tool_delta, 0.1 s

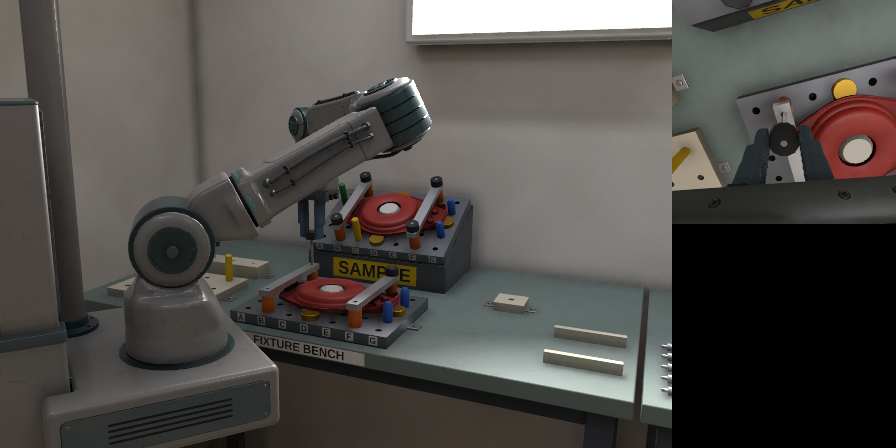R -51 317 1359, 0 100 1, 82 0 -58, 27. Base. Camera 455, 0 22 98, 100 0 0

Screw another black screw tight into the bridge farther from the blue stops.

R500500506500500500473 B500500500
